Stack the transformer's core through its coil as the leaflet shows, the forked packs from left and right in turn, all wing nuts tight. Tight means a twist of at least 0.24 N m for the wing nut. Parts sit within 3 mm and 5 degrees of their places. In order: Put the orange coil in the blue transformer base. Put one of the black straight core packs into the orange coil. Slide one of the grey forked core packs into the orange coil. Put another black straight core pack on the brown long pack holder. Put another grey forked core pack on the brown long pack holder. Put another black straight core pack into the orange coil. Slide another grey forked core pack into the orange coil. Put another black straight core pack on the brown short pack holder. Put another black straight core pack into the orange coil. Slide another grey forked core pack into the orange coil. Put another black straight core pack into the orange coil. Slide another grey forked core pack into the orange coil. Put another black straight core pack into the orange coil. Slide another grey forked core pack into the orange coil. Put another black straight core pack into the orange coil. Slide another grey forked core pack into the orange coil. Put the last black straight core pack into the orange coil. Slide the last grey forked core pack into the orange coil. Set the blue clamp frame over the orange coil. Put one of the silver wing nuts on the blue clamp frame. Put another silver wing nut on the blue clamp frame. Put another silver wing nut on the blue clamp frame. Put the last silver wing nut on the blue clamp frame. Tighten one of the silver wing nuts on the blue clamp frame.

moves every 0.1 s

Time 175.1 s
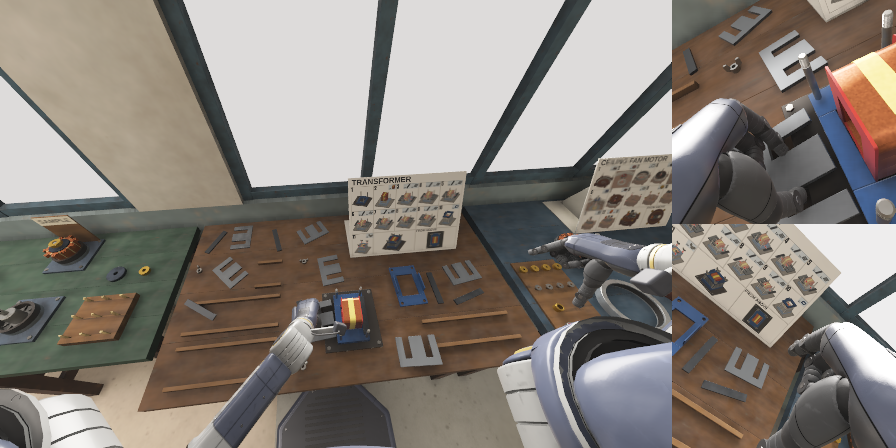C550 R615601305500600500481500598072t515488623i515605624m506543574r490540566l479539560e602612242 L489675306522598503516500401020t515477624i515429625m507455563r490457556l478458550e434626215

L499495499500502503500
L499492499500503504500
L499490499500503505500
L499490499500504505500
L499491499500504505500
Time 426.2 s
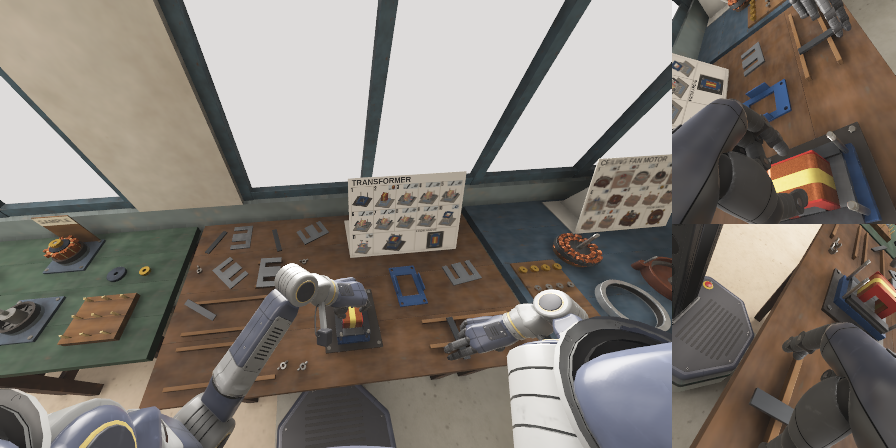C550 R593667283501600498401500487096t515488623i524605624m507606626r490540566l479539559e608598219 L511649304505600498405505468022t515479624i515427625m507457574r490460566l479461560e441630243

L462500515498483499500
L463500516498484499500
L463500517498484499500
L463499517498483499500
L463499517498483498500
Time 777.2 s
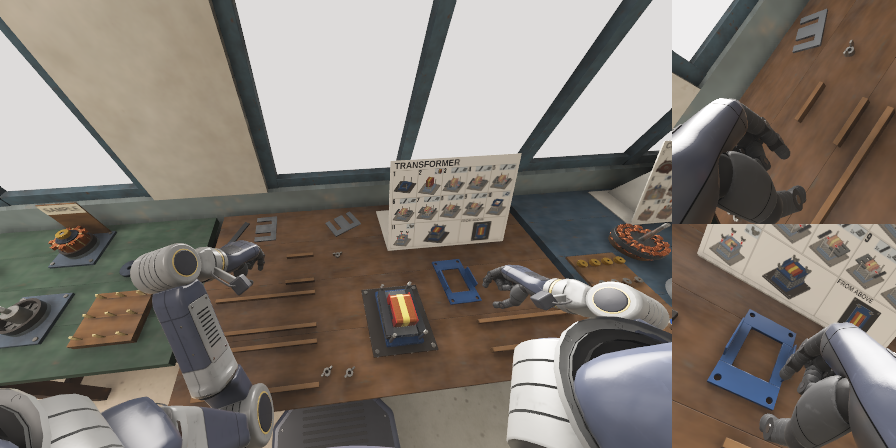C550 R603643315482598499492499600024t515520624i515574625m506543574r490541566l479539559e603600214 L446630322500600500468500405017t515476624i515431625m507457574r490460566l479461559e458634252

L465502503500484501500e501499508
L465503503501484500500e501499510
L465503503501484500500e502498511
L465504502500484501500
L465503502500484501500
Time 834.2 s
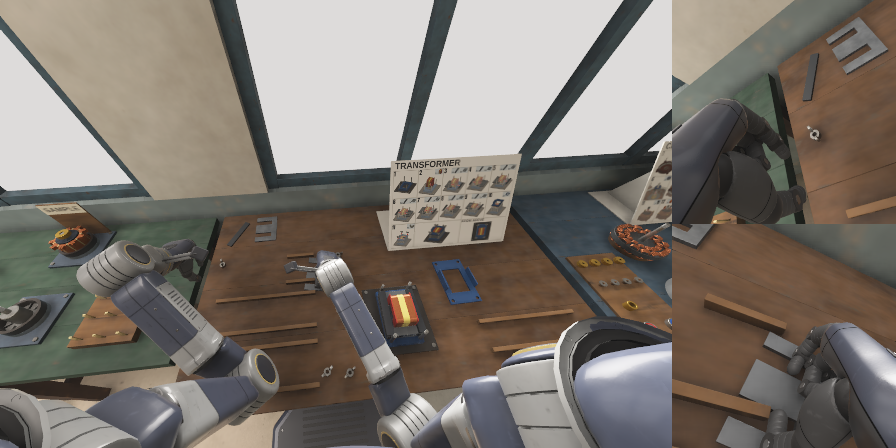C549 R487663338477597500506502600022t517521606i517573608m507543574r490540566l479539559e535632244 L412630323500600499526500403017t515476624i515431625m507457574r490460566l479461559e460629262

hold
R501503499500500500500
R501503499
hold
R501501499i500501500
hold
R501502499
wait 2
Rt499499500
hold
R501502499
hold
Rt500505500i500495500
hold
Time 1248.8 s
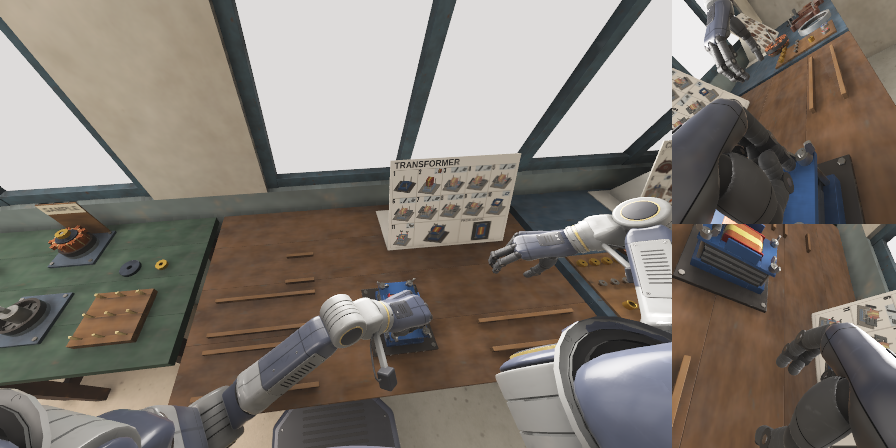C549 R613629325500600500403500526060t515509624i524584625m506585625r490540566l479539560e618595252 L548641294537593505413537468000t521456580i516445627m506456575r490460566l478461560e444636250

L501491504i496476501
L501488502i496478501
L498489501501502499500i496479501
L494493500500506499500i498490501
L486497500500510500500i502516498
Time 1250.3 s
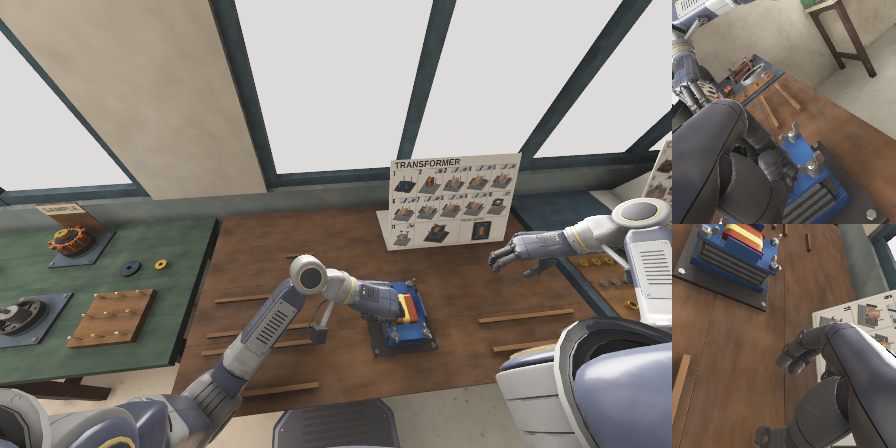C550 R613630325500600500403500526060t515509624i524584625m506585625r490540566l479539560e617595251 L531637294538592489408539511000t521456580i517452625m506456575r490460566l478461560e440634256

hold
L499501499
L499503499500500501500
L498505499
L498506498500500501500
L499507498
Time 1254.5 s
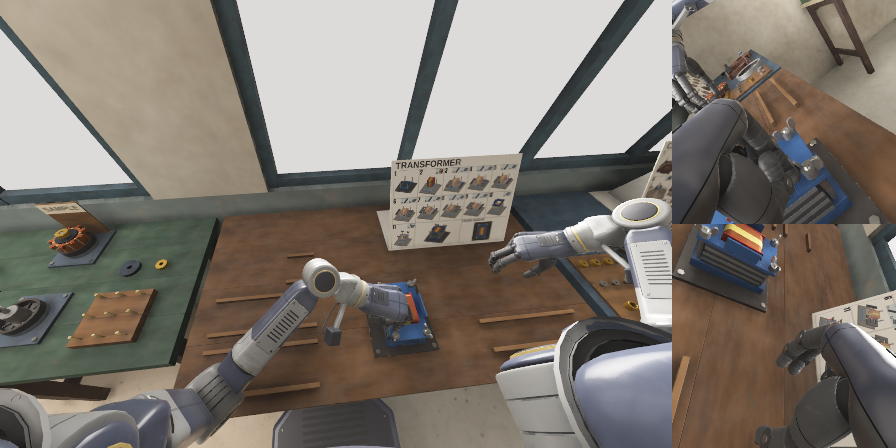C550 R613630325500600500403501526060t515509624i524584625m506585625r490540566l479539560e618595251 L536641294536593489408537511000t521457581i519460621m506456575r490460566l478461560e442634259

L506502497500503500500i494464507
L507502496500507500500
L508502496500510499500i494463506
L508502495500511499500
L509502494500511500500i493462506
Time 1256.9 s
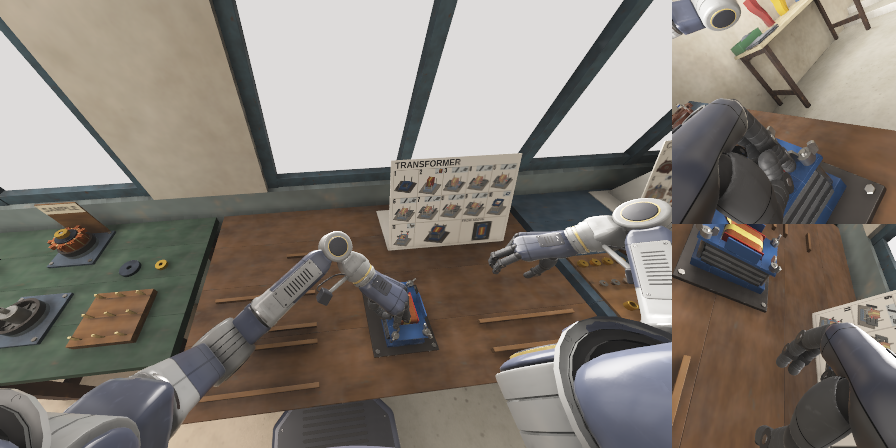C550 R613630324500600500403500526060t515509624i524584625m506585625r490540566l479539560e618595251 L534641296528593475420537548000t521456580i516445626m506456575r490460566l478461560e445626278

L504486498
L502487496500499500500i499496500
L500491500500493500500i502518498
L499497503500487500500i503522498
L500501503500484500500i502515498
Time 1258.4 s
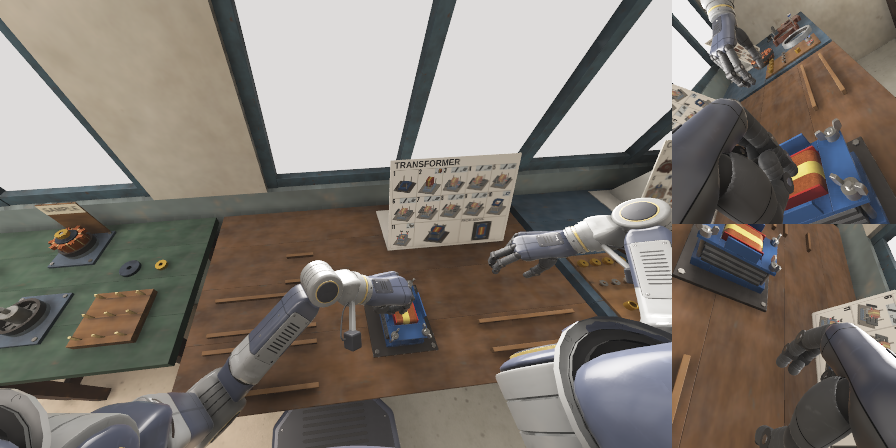C550 R613630325500600500403500526060t515509624i524584625m506585625r490540566l479539560e617595251 L538636302537593500409536480000t521456580i517452625m506456575r490460566l478461560e442635256

L502501503500482500500
L502501502500483500500
L502501502500483500500
L503501503501483500500
L503501503501483500500
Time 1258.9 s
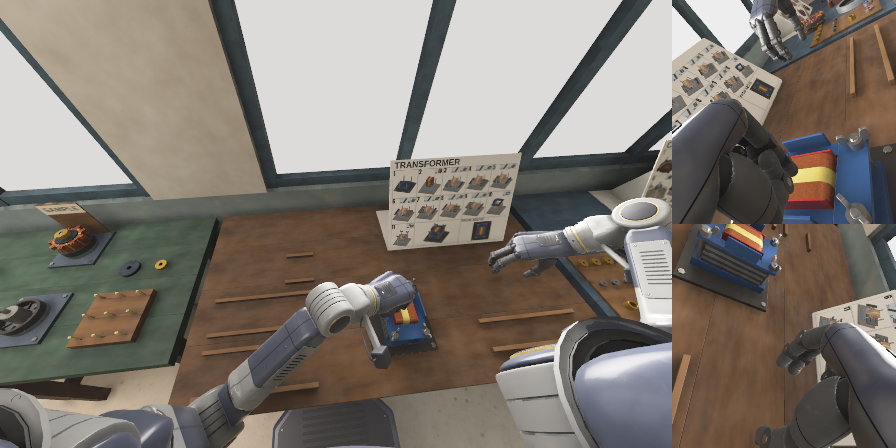C550 R613630325500600500403500526060t515509624i524584625m506585625r490540566l479539560e617595251 L540636304535593512420536451000t521456580i517452625m506456575r490460566l478461560e443636250

L503501503500483500500
L503502503500482500500
L503501503500482501500
L503500503500483501500
L503501503500483500500
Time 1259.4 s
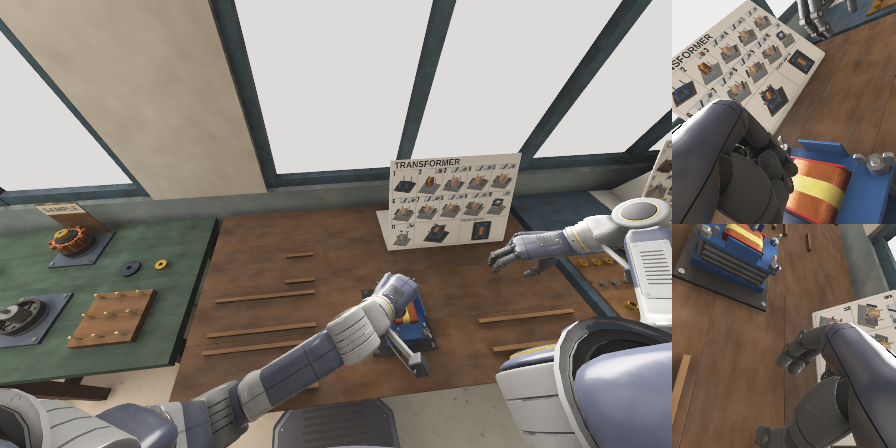C550 R613630325500600500403500526060t515509624i524584625m506585625r490540566l479539560e617595251 L542636307528593522440535428000t521456580i517452625m506456575r490460566l478461560e446635253

L503502503500482500500
L503501504500482500500
L503500504500483500500
L503500504500483500500e519492522
L503501504500483501500
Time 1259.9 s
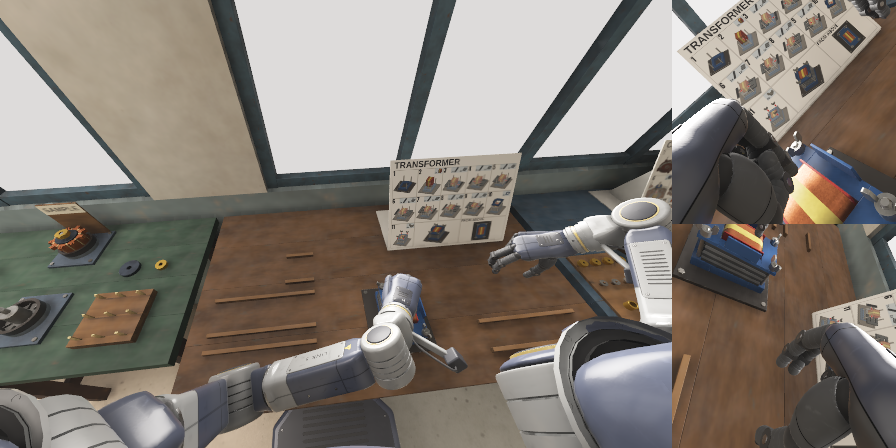C550 R613630325500600500403500526060t515509624i524584625m506585625r490540566l479539560e617595251 L544636310520593530467535412000t521456580i517452625m506456575r490460566l478461560e454633262

L503501503500483501500
L503501503500482500500
L504501503500483500500
L504500503500483500500
L503500504500483501500
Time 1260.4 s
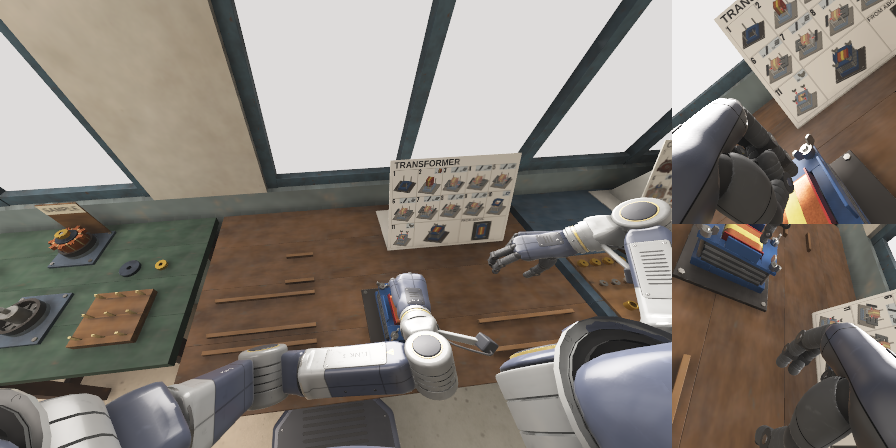C550 R613630325500600500403500526060t515509624i524584625m506585625r490540566l479539560e617595251 L546637312509594534498535406000t521456580i517452625m506456575r490460566l478461560e467627269

L503501504500483501500
L503501504500483500500
L503500504500483500500
L504500504500483500500
L503501503500484500500
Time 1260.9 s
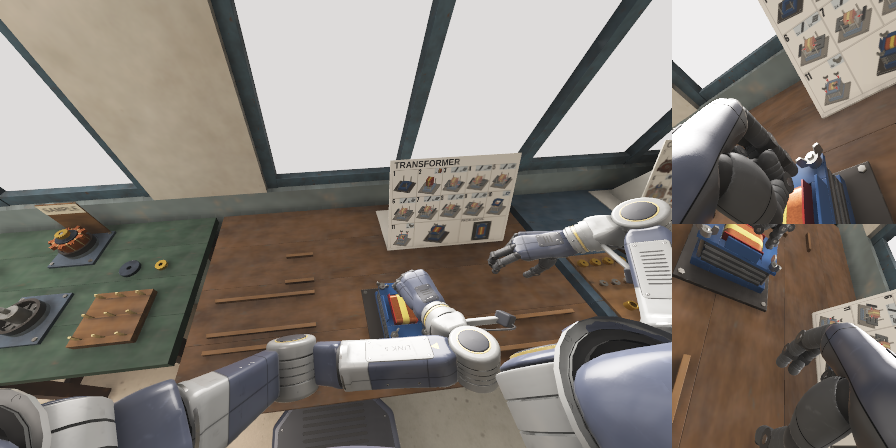C550 R613630325500600500403500526060t515509624i524584625m506585625r490540566l479539560e617595251 L547637315496594535528535410000t521456580i517452625m506456575r490460566l478461560e481620271

L501501501500490500500
L500500500
hold
hold
hold
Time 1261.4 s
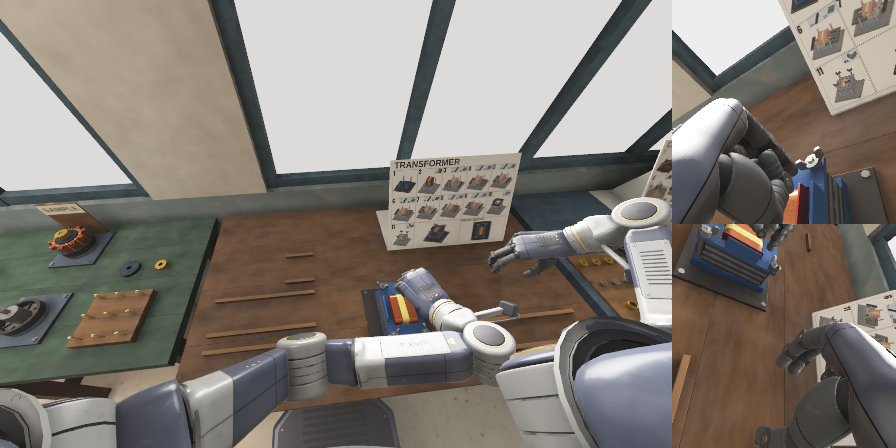C550 R613630325500600500403500526060t515509624i524584625m506585625r490540566l479539560e617595251 L548637316493594534536535413000t521456580i517452625m506456575r490460566l478461560e485618271

L500502501
L500504502
L500505503499500500500
L500505503
L500505501
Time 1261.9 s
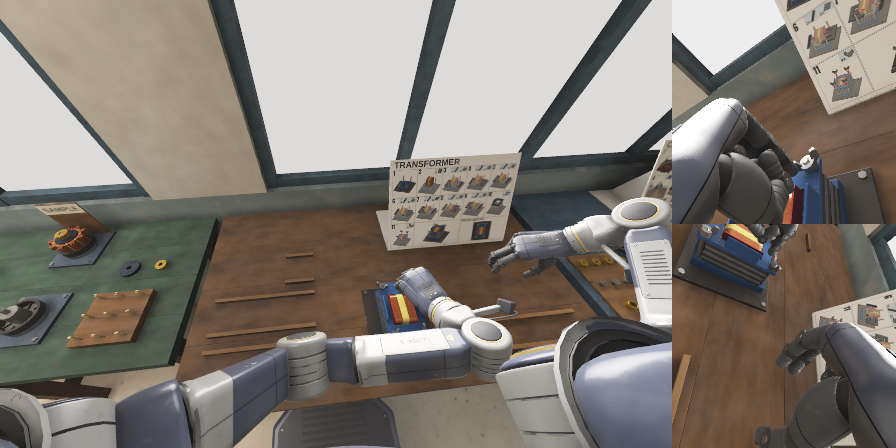C550 R613630325500600500403500526060t515509624i524584625m506585625r490540566l479539560e617595251 L548638317493594534536534413000t521456580i517452625m506456575r490460566l478461560e485617271

L499506499
L498507499
L498506500
L497504501501502500500
L495501501501506500500
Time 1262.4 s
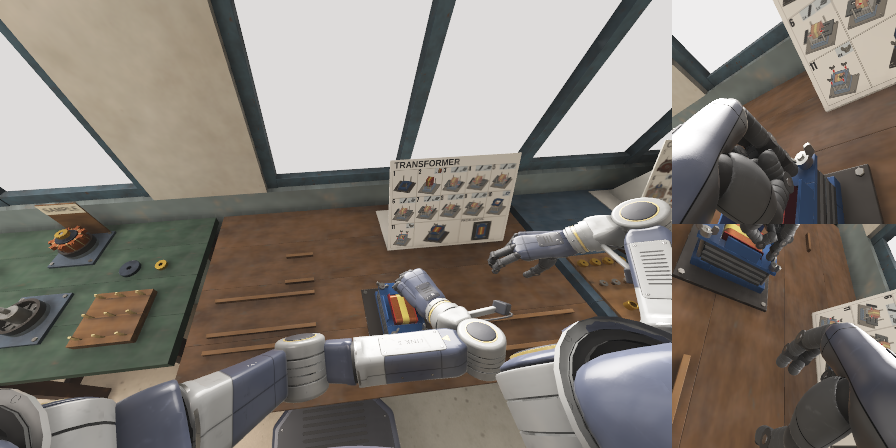C550 R613630325500600500403500526060t515509624i524584625m506585625r490540566l479539560e617595251 L548641318493594534535534413000t521456580i517452625m506456575r490460566l478461560e483619271

L495500501501509500500
L495500501501509500500
L495501501500509500500i500499500
L496501501500509500500
L496501501501509500500i499496501
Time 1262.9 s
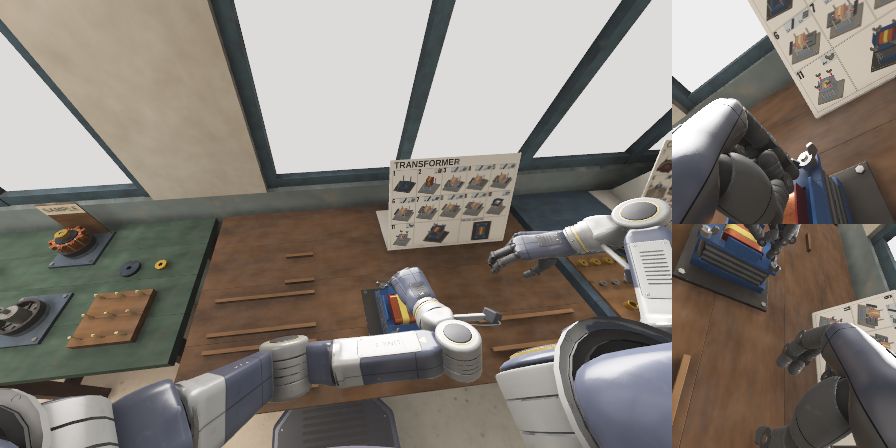C550 R613630325500600500403500526060t515509624i524584625m506585625r490540566l479539560e617595251 L546641319499594535519535408000t521456580i518456623m506456575r490460566l478461560e475623271

L496501502501509500500
L497501502501509500500i499494502
L497501503501508500500i499493503
L497501503501508500500
L497501503501509500500
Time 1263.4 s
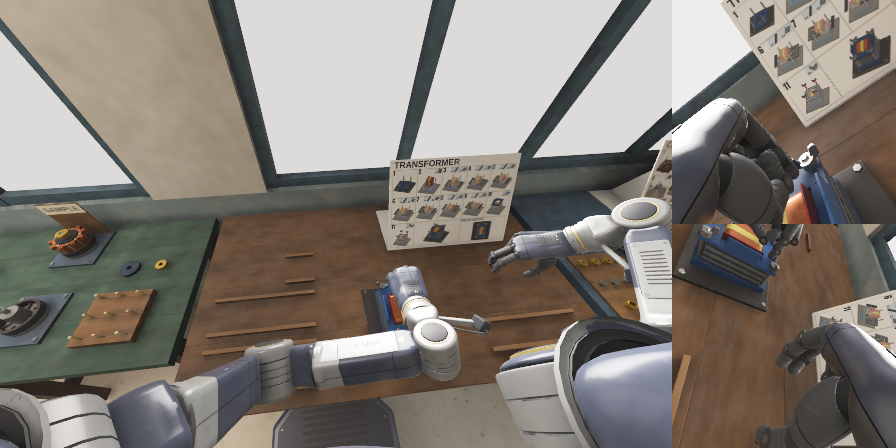C550 R613630325500600500403500526060t515509624i524584625m506585625r490540566l479539560e617595251 L545641320505593536503536407000t521456580i518456623m506456575r490460566l478461560e468627270

L497501504501509500500
L498501504500509500500
L498501504500509500500
L498501504501509500500i498491503
L498501504501506499500i498490503
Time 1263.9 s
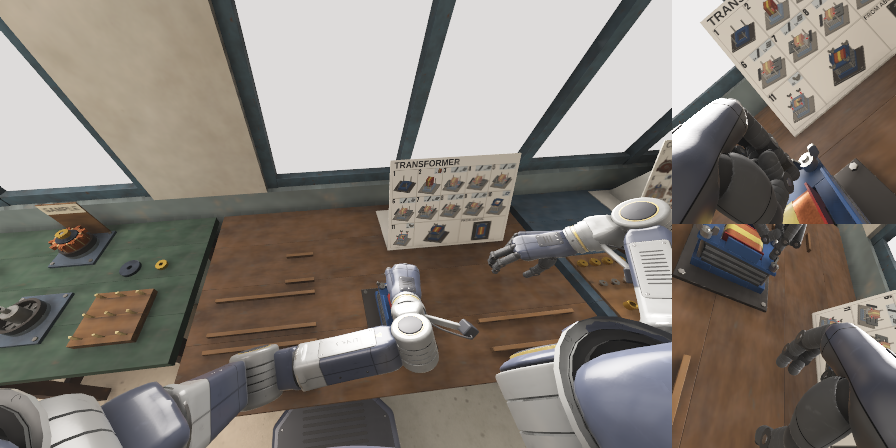C549 R613630325500600500403500526060t515509624i524584625m506585625r490540566l479539560e617595252 L545641321511593535486537408000t521456580i518457623m506456575r490460566l478461560e461629268

Li498489503
Li498488503
Li498490503
hold
Li498489503
Li498488503
hold
Li498487503
hold
Li497486504
L499500504500500500500
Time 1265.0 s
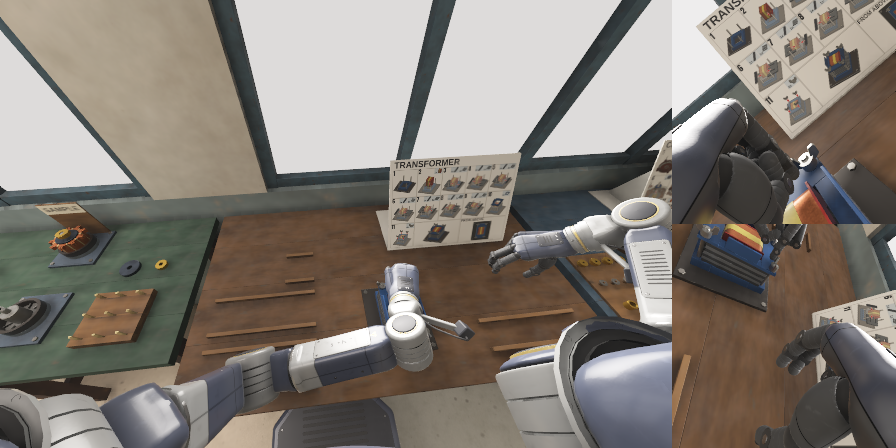C549 R613630325500600500403500526060t515509624i524584625m506585625r490540566l479539560e617595252 L545641321513593535484537408000t521456580i518456623m506456575r490460566l478461560e460630268

L499500505500502500500i497484504
L500501506501503500500i497482504e497498505
L500501506501503500500
L501500507500503500500
L501500508500504500500
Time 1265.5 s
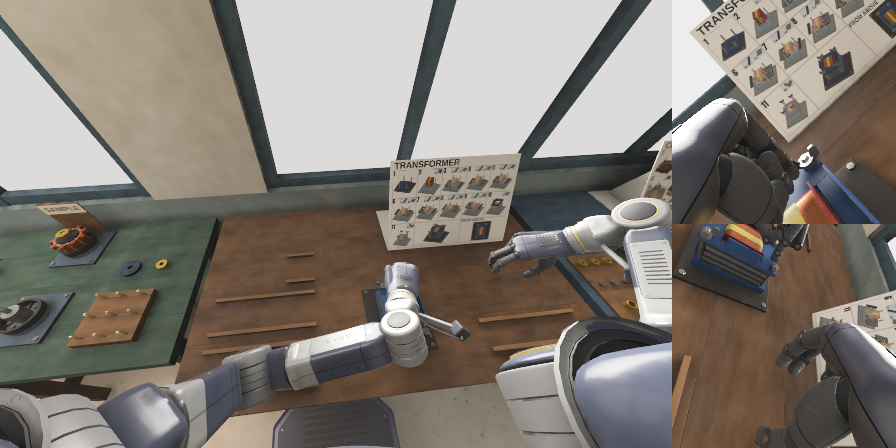C549 R614632320500600500403500526060t515509624i524584625m506585625r490540566l479539560e618598247 L546644318514593534478537410000t521456580i518456623m506456575r490460566l478461560e459632265

L502500508501504499500
L502500508501503499500i496478505
L502500509500503499500i496476506
L502500509500503499500
L502501509501503500500i495473506
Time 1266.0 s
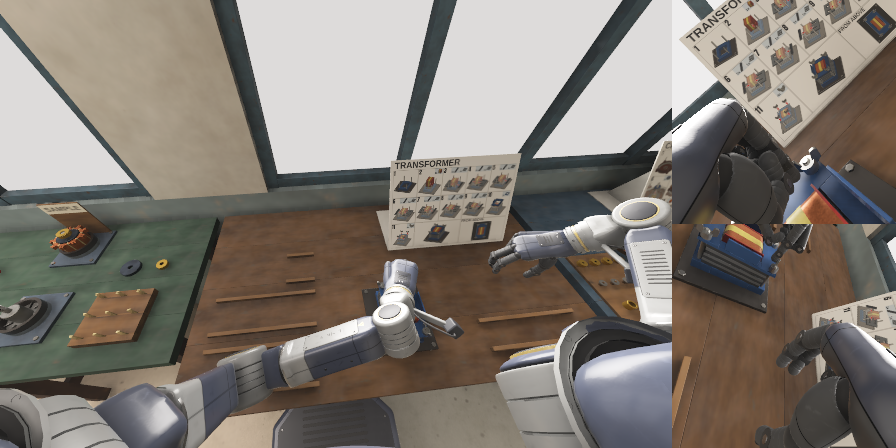C549 R614632321500600500403500526060t515509624i524584625m506585625r490540566l479539560e618597248 L547643319517593533471536411000t521456580i519460622m506456575r490460566l478461560e457633265

L501501509501503499500i495475507
L501502509501504499500i495473507
L501502510501503499500i495472507
L501502509i494469508
L501502508500500500500i494467508
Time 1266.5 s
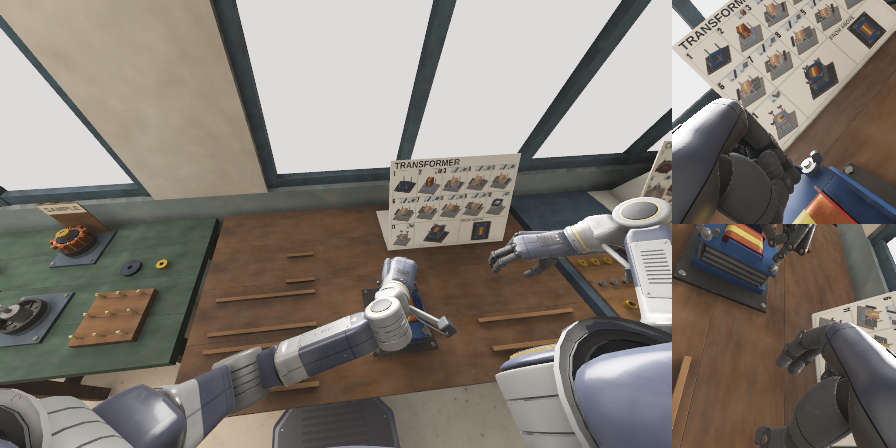C549 R614632321500600500403500526060t515509624i524584625m506585625r490540566l479539560e618597248 L547643320520593532466537414000t521456580i519462620m506456575r490460566l478461560e455633264

hold
Li494467508
L501502509501499499500i494468507
hold
Li494466507
hold
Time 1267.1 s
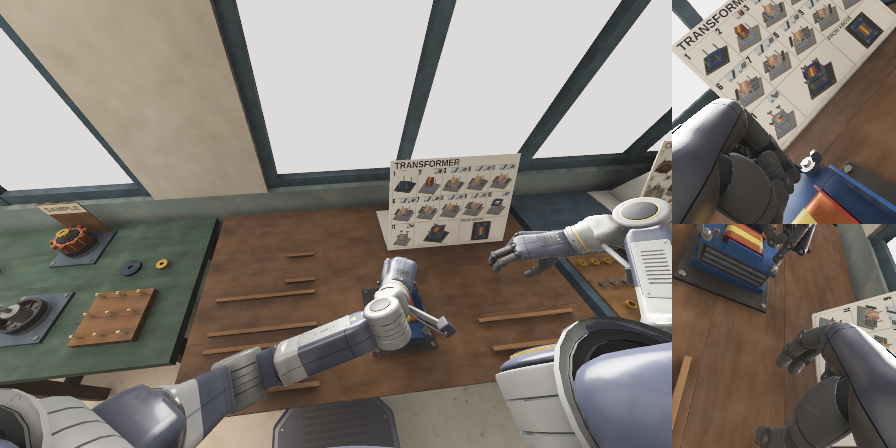C549 R614632321500600500403500526060t515509624i524584625m506585625r490540566l479539560e618597248 L547643320520593531465537414000t521456580i519460621m506456575r490460566l478461560e455633264

Li494466507
Li494466507
Li494465507
L502502510501500500500i494464507
L502502510501503500500
L502502511501504499500i494463507
L503503511501504499500
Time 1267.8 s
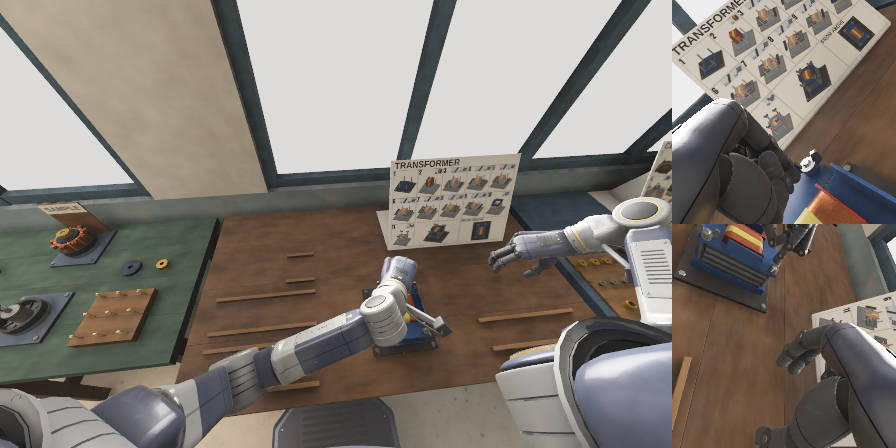C549 R614632321500600500403500526060t515509624i524584625m506585625r490540566l479539560e618597248 L547643321522593530460537416000t521456580i519460621m506456575r490460566l478461560e454634264

L503503511501504499500
L503503511501505499500
L503503511501505500500
L503503512501504500500
L504503512501504499500i494463507
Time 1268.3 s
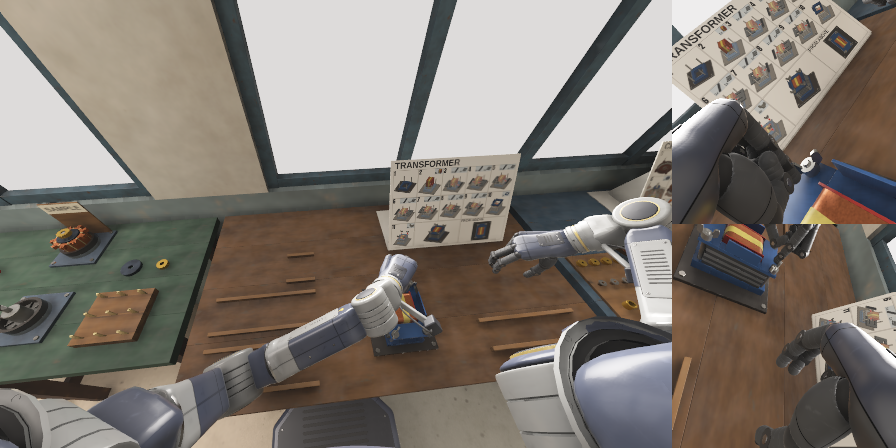C549 R614632321500600500403500526060t515509624i524584625m506585625r490540566l479539560e619598248 L547643321525593528451537421000t521456580i519461621m506456575r490460566l478461560e452634264

L503503512501504499500
L503503511500503500500i493460508
hold
Li494462508
L503503510i493460508
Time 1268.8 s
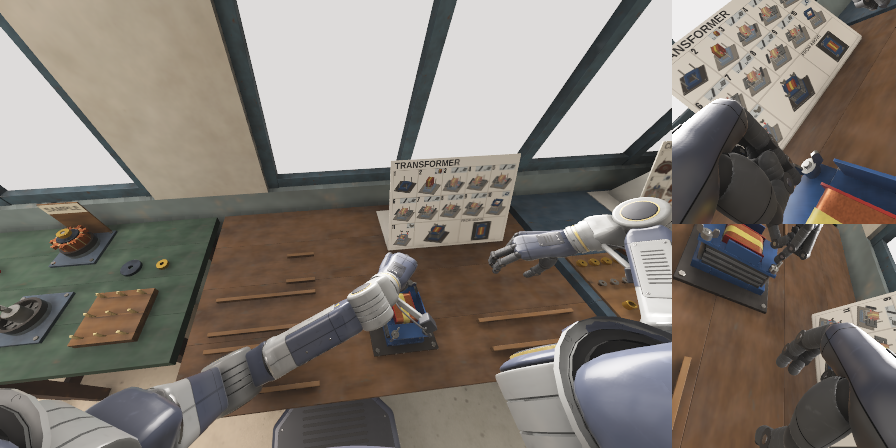C549 R614632321500600500403500526060t515509624i524584625m506585625r490540566l479539560e618597248 L548643322526593526447537423000t521456580i519463619m506456575r490460566l478461560e451634264

Li493459509
hold
Li493459510
hold
hold
L499503505i493461509
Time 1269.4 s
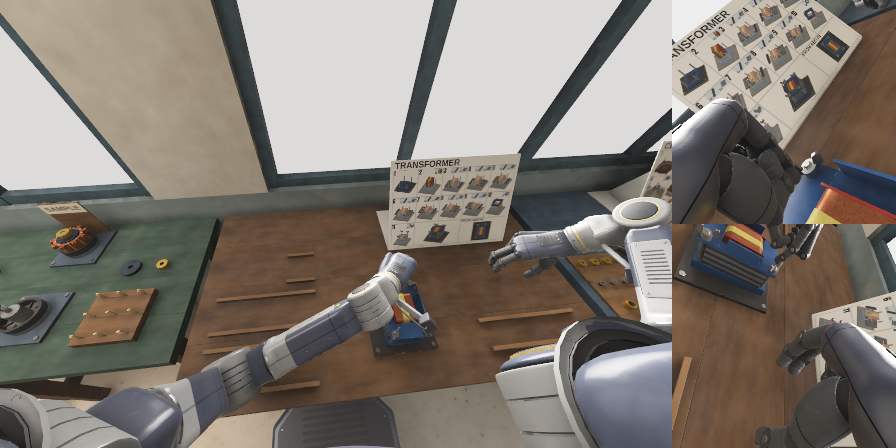C549 R614632321500600500403500526060t515509624i524584625m506585625r490540566l479539560e619597248 L548643322526593527448537423000t521456580i519462619m506456575r490460566l478461560e451634264

L495502500i493462509
L493502498i494463508
L492501498
L493500501i496474505
L496497504
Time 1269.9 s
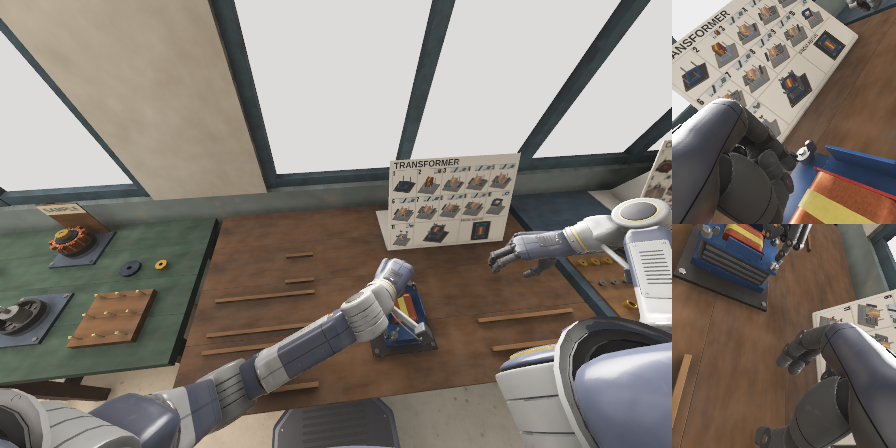C549 R613630325500600500403500526060t515509624i524584625m506585625r490540566l479539560e617595252 L543641322526593527448537423000t521456580i516444626m506456575r490460566l478461560e448633262

L497494506i496482503
L498491506i497485502
L495489504501498499500i497487502
L492493498500498500500i501507499
L487494496500497500500i502515498
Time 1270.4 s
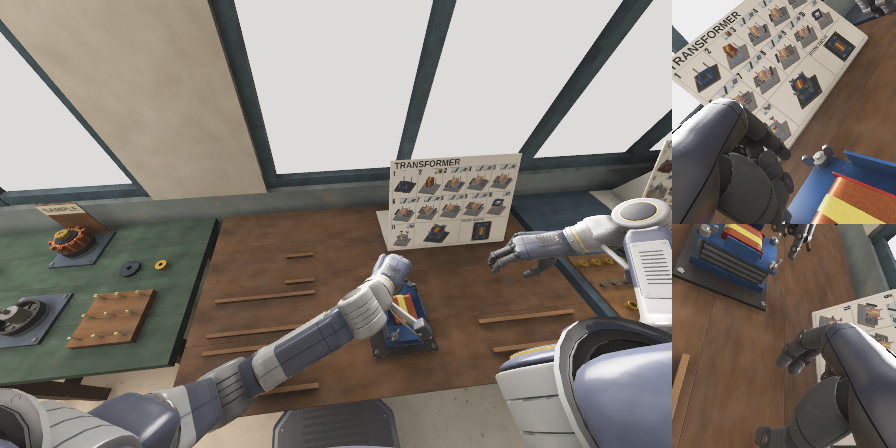C550 R613630325500600499403500526060t515509624i524584625m506585625r490540566l479539560e617595251 L541637322525593528450537422000t521456580i514433628m506456575r490460566l478461560e448633261

L482496495501497500500i502515498
L477499494501496500500i501510498
L474501493500495499500i501506499
L476502494500495499500i501505498
L481502495500496500500
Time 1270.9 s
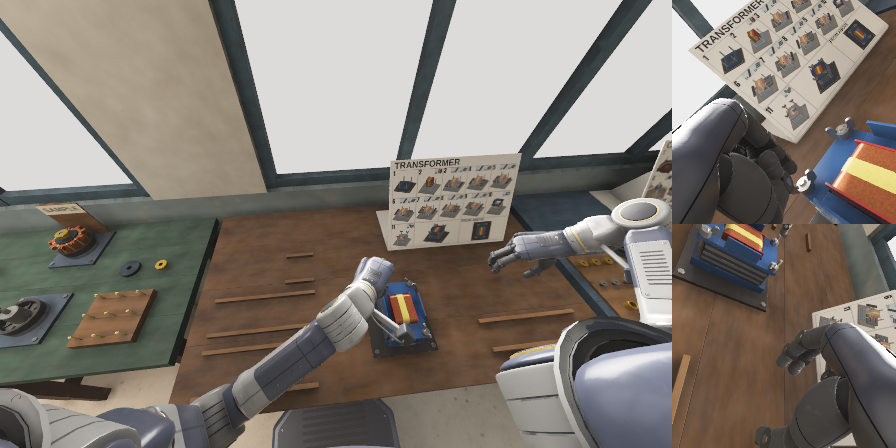C550 R613630325500600500403500526060t515509624i524584625m506585625r490540566l479539560e617595251 L530636320524592530457538418000t521456580i517450625m506456575r490460566l478461560e444636249

L486502495500497501500
L489502496i500503499
L493501498500499500500
hold
Li500501500
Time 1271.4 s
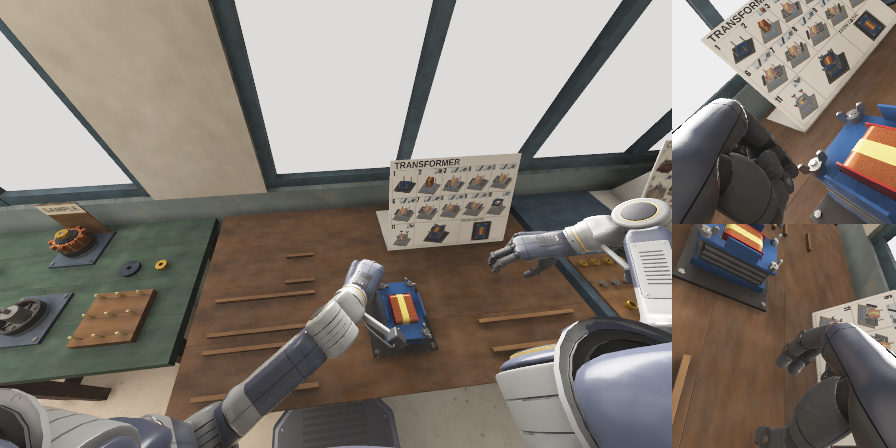C550 R613630325500600500403500526060t515509624i524584625m506585625r490540566l479539560e617595251 L525636319523592531459538417000t521456580i518454623m506456575r490460566l478461560e443636244

L500501499
Li500499500
L500503498i500498501
L501505497500501500500
L501506497
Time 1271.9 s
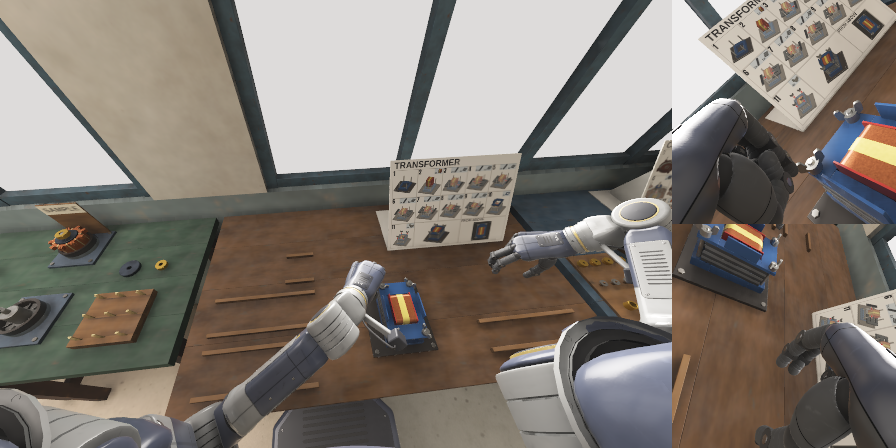C550 R613630325500600500403500526060t515509624i524584625m506585625r490540566l479539560e617595251 L525638318523592531458538417000t521456580i517452625m506456575r490460566l478461560e443636244

L500506498
L500506499
L499507500
L499507500
L499506500
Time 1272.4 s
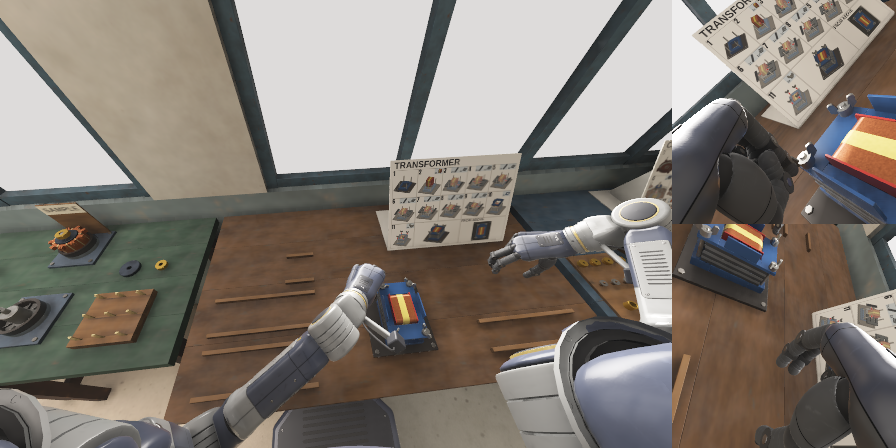C550 R613630325500600500403500526060t515509624i524584625m506585625r490540566l479539560e617595251 L526641318523592530458538417000t521456580i518452625m506456575r490460566l478461560e442636242

L500504501
hold
L500500501
L500500501
L500501502
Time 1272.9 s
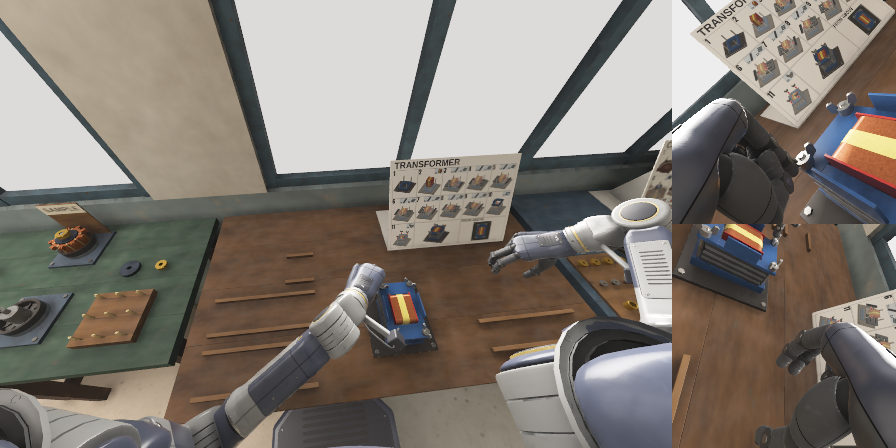C550 R613630325500600500403500526060t515509624i524584625m506585625r490540566l479539560e617595251 L526641319523592530458538417000t521456580i518453624m506456575r490460566l478461560e443636242

L500501502
L500501502i499498501
L501501502i499496501
L501501503
L500501503i499496501
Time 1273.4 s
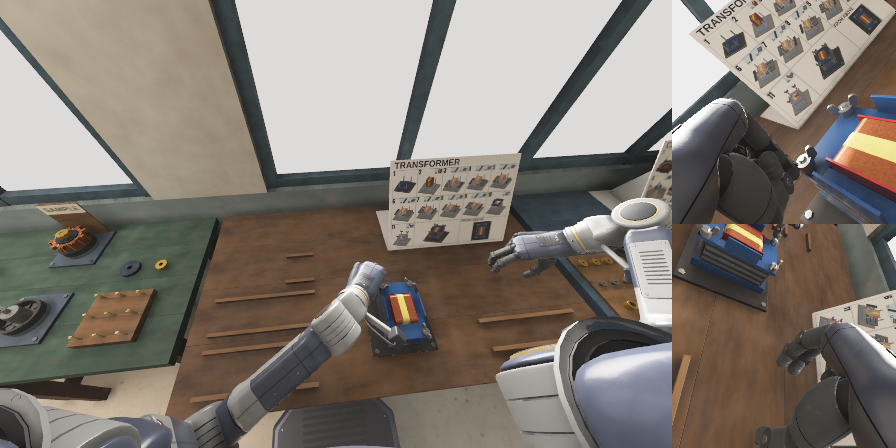C549 R613630325500600500403500526060t515509624i524584625m506585625r490540566l479539560e617595252 L527642321523592530458538417000t521457580i518457623m506456575r490460566l478461560e443636245

L501501503i498492503
L501501503i498491503
L501501503i498489504
L501501504
L502502505i497487504
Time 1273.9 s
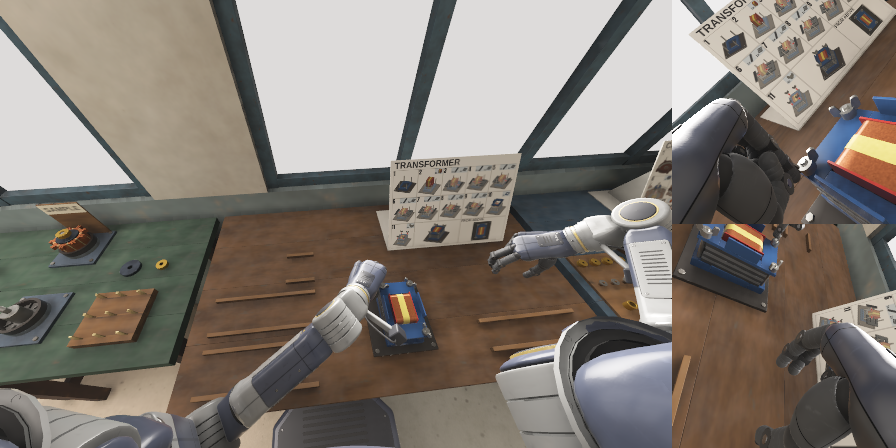C549 R613630325500600500403500526060t515509624i524584625m506585625r490540566l479539560e618595252 L527641322523592530458538417000t521457580i519460621m506456575r490460566l478461560e443636246

L501502505
L501502505i497483506
L502503505i496480507
L502503506i496478508
L502503506i495475509
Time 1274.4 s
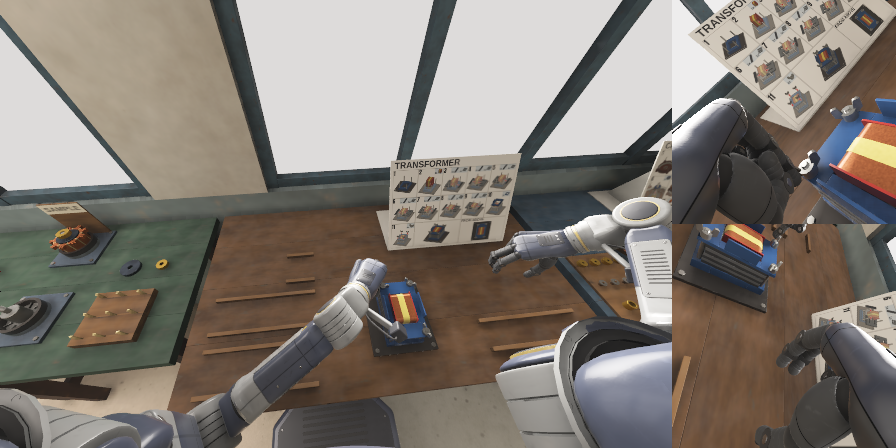C549 R614632320500600500403500526060t515509624i524584625m506585625r490540566l479539560e618597248 L529643319523593530457537418000t521456580i519464619m506456575r490460566l478461560e444638244

L503503507i495473509
L503503508i495474508
hold
L503502507
Li495472508
Li495471508
Li494469508
Li494468508
Li494466508
Li494465508
Li494463508
Li493462508
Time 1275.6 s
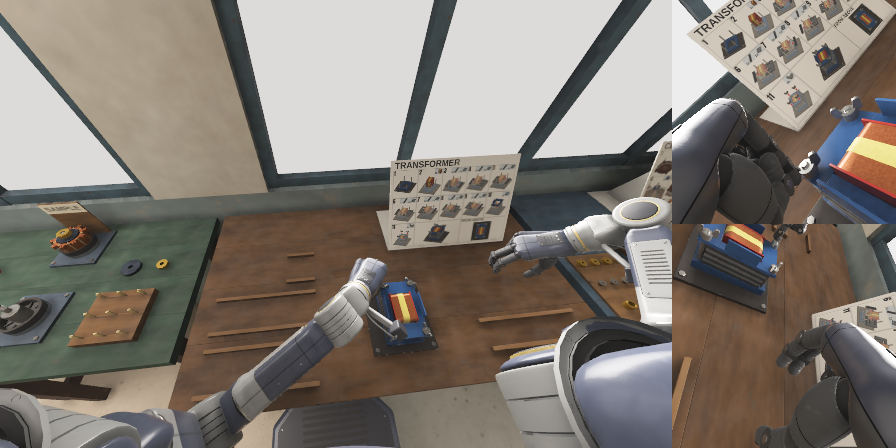C549 R614632321500600500403500526060t515509624i524584625m506585625r490540566l479539560e619597248 L529644319523593530457537418000t521457581i519463620m506456575r490460566l478461560e445638245

L504502508501500499500i493461508
L503503509501503499500
L503503510501506500500
L502503511501507500500
L502503511501507499500
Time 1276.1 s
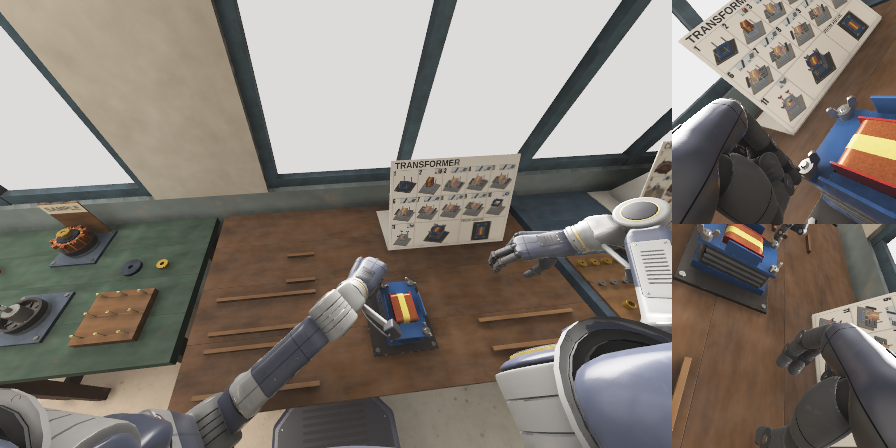C549 R614632321500600500403500526060t515509624i524584625m506585625r490540566l479539560e619598248 L529644320526593527450537422000t521457581i519462620m506456575r490460566l478461560e444638245

L502503512501507500500
L501503512501507500500
L502503512501507500500
L502503512501506499500
L502503512501504499500
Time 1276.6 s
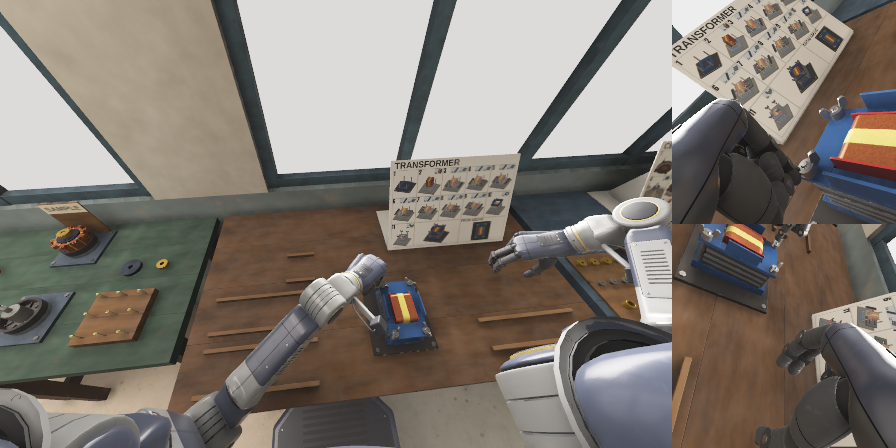C549 R614632321500600500403500526060t515509624i524584625m506585625r490540566l479539560e619598248 L529644320530593523439537430000t521457581i519463620m506456575r490460566l478461560e444638245

hold
hold
hold
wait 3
L498503505
L494503500
